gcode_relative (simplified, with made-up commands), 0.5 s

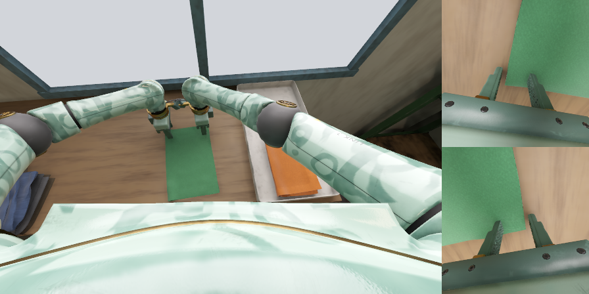R 496 74 799, -1 0 -100, 99 16 -1, 45. L 477 213 799, -1 0 -100, -99 -15 1, 44. Base. Head 0 64. Camera 117 0 1385, 44 0 -90, 0 -100 0

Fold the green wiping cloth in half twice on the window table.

T1 G91 G1 X-0.4 Y-0.3 Z-5.5
T2 G91 G1 X-0.7 Y0.1 Z-6.3
